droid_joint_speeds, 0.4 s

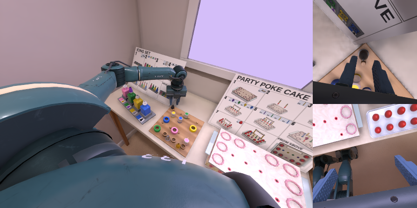R joints 96 87 -70 127 -73 110 -137, 300 -361 293, 0 0 -100, 0 -100 0, 110. L joints 73 41 -83 80 -102 83 -105, 531 249 59, 0 0 -100, 60 -80 0, 30. Torso joints 405. Base. Head 38 46. Camera 93 50 534, 55 43 -72, 62 -79 0

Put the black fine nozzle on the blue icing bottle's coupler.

[0.00, 0.00, 0.00, 0.00, 0.00, 0.00, 0.00, 0.00, -0.12, -0.04, -0.04, -0.11, -0.05, -0.14, -0.06, 0.73, 0.000, 0.000, 0.000, 0.000, 0.00, 0.00]
